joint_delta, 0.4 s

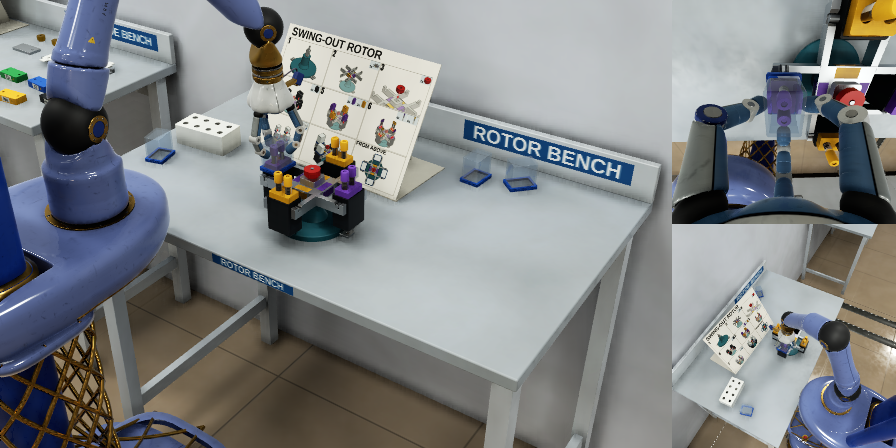R joints -7 19 -34 121 16 41 84, 417 -145 149, 4 -2 -100, -51 -86 0, 41, tips 0 -29 146, 25 16 146, -23 13 145. Torso joints 594. Base. Camera -783 -1144 943, 69 49 -53, 57 -82 -1

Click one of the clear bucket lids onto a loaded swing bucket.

R500501500500501499500513t500492500i507503500m492505500 B500500500
